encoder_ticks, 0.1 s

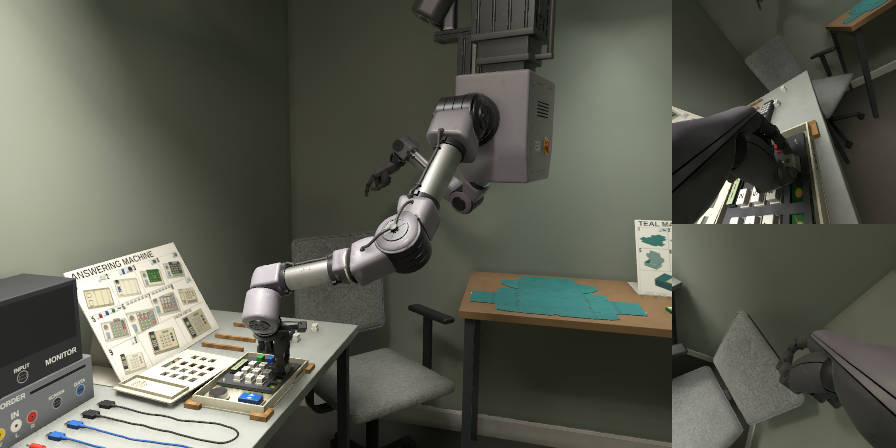R joints 34 28 98 28 -94 4, 592 -425 369, 0 0 -100, 100 0 0, 0, tips 33 78 94, 26 110 121, 5 40 64, -11 37 59, -27 36 54. L joints -2 44 72 94 -67 -85, 373 461 44, 5 -16 -99, -54 83 -16, 5, tips 14 -33 125, 22 -61 126, 5 -44 67, -12 -41 60, -27 -39 54. Torso joints 730. Base. Camera -374 1344 543, 55 -82 -14, -83 -56 -1
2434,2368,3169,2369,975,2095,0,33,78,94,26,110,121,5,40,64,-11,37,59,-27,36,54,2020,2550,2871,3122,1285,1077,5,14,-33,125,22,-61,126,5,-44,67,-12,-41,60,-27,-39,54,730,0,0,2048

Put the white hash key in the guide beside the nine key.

2434,2368,3169,2369,975,2095,0,33,78,94,27,110,121,5,40,64,-11,37,59,-27,36,54,2023,2548,2863,3121,1283,1071,0,16,-40,123,21,-54,124,5,-44,68,-11,-41,60,-27,-39,54,730,0,0,2048
